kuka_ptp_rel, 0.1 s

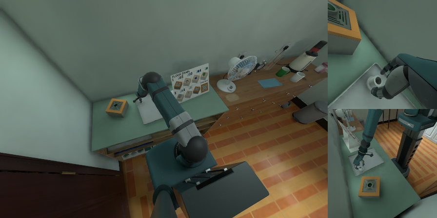R joints -10 70 80 -6 0, 703 132 859, 0 0 -100, 98 18 0, 27, tips 15 17 124, 15 76 125, 6 44 74. Torso joints 790. Base. Camera 4 148 1728, 50 -19 -85, -36 -93 0

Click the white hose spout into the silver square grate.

PTP_REL {A1 0.03, A2 0.61, A3 -0.29, A4 -0.33, A5 -0.02}
GRIP(27.8)
